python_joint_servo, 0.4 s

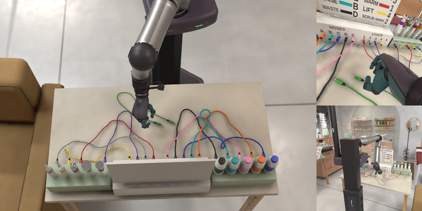R joints 31 86 -12 112 -27 -64 37, 377 -170 845, 21 31 -93, 82 -58 0, 12, tips 17 28 107, 17 67 107, 6 43 74, -10 40 66, -21 39 59. Torso joints 919. Base. Camera 1149 -285 2581, -44 8 -90, 22 98 -1
arm.servo_j([0.541, 1.506, -0.205, 1.956, -0.474, -1.112, 0.654])
arm.gripper.move(0.012)
arm.move_thumb(0.017, 0.028, 0.107)
arm.move_index(0.017, 0.067, 0.107)
arm.move_middle(0.006, 0.043, 0.074)
arm.move_ring(-0.010, 0.040, 0.066)
arm.move_little(-0.021, 0.039, 0.059)
torso.move(0.919)
base.move(0.000, 0.000, 0.000)

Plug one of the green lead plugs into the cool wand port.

arm.servo_j([0.405, 1.553, -0.157, 1.954, -0.228, -1.072, 0.521])
arm.move_thumb(0.017, 0.027, 0.106)
arm.move_index(0.017, 0.066, 0.107)
arm.move_ring(-0.010, 0.041, 0.066)
